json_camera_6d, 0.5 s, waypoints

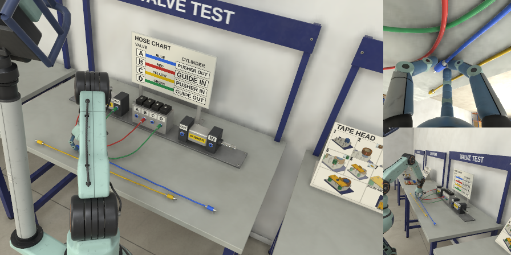R -505 93 1477, -38 68 62, -30 54 -78, 18, tips 0 -29 147, 8 5 147, -10 6 147. Base. Camera 1032, 11 -79 -60
{"arm": {"position": [-0.505, 0.093, 1.477], "rotation": [0.875, 0.485, 0.005, -0.297, 0.544, -0.785], "gripper": 0.018, "thumb": [0.000, -0.029, 0.147], "index": [0.008, 0.005, 0.147], "middle": [-0.010, 0.006, 0.147]}, "base": [0.000, 0.000, 0.000]}

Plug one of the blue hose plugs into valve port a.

{"arm": {"position": [-0.505, 0.093, 1.477], "rotation": [0.875, 0.485, 0.005, -0.297, 0.544, -0.785], "gripper": 0.003, "thumb": [0.000, -0.018, 0.147], "index": [0.003, 0.002, 0.144], "middle": [-0.004, 0.002, 0.144]}, "base": [0.000, 0.000, 0.000]}
